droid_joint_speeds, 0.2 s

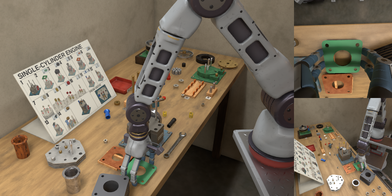R joints 0 35 123 1 21 -58, 741 -1 15, 1 1 -100, 55 84 1, 93, tips 18 -55 147, 18 53 147, -18 53 147, -18 -55 147. Torso joints 399. Base. Camera 752 757 761, -4 -85 -52, -100 5 0

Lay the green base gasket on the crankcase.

[0.00, 0.00, 0.00, 0.00, 0.00, 0.00, 0.39, 0.000, 0.000, 0.000, 0.000, 0.010, -0.005, 0.000, 0.007, 0.001, 0.000, 0.000, 0.000, 0.000, 0.000, 0.000, 0.00]
